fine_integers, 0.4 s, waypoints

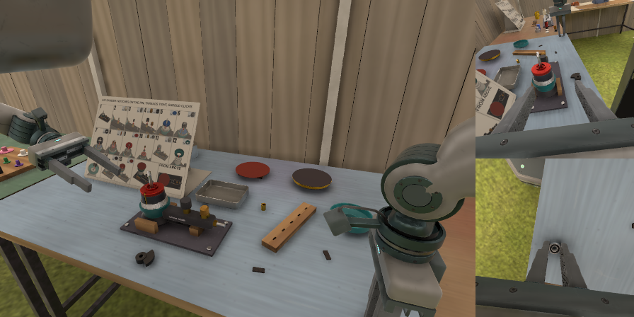R 196 -472 30, 0 0 -100, 100 9 0, 21. L 271 156 131, 0 -91 -40, -100 0 1, 78. Base. Camera -105 -379 431, 83 36 -42, 39 -92 -2
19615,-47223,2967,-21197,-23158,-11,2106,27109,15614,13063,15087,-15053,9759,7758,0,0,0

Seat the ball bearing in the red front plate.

30273,-37651,10606,-21196,-23169,-27,1533,27103,15644,13052,15082,-15050,9766,7758,-1,3,0
